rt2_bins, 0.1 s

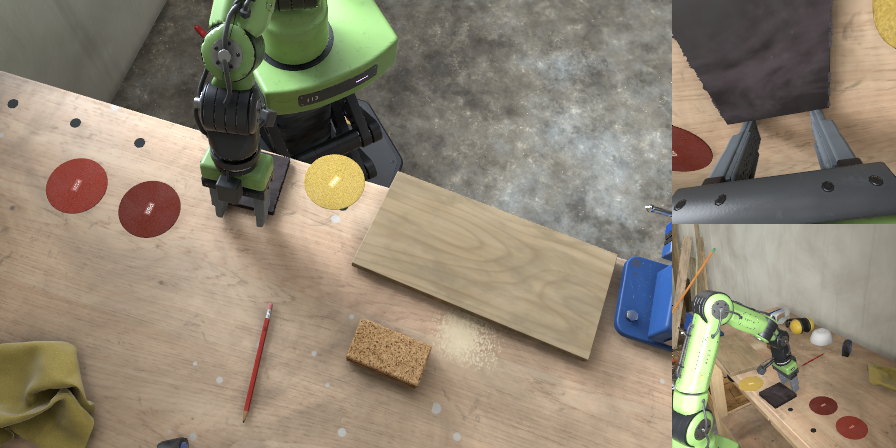R 343 -236 21, 19 -16 -97, 66 76 0, 55. Camera 746 -273 923, -33 17 -93, 45 90 0

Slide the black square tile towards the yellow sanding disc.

0 125 131 128 128 128 128 106
